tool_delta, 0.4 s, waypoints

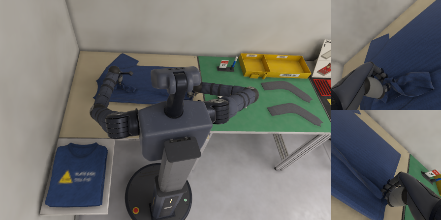R 283 1305 1021, 1 99 -11, -3 11 99, 0, tips 14 49 121, 22 55 126, 3 54 125, -12 47 122, -28 50 109. L -212 1299 1102, 1 99 -12, 3 -12 -99, 0, tips 16 -42 122, 21 -58 125, 4 -57 125, -13 -53 122, -28 -55 109. Base. Camera 1338, 7 82 56, 100 -9 0

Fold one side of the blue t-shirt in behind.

R500500500500500500501t505523487i498479491m501491495r500500500l500500500 L500500498500500500499t501492497i500507498m500502499r500499500l500500500 B500500500
